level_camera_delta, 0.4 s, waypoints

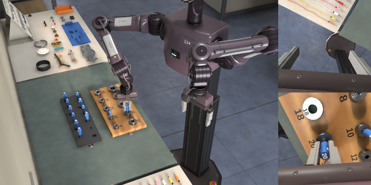R -83 1302 1511, 0 100 0, -99 0 -17, 17. L 215 950 1052, 0 100 0, -70 0 71, 110. Base. Camera 1350, -1 62 79, 100 1 0

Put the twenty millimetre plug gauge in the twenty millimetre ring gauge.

R500504500500500500519 L500500500 B500500500
